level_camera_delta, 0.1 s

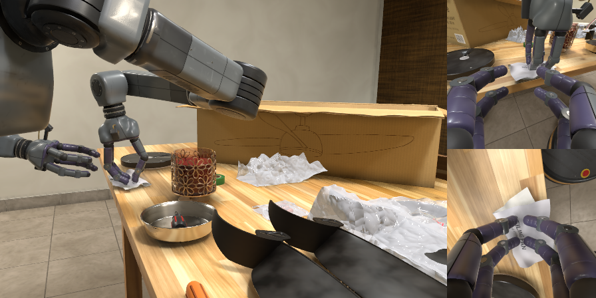R -271 274 1039, 18 98 3, -97 18 -17, 8, tips 22 -15 175, 22 12 174, -22 12 175, -22 -12 175. L -405 246 1084, 97 23 2, 2 0 -100, 50, tips 22 35 176, 22 -34 176, -22 -34 176, -22 35 176. Camera 296, 0 18 98, 100 0 0

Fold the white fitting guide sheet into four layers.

R500503500500500500504t500499501i500504502m500504501r500496501 L500500500500500500501t500500500r500500500
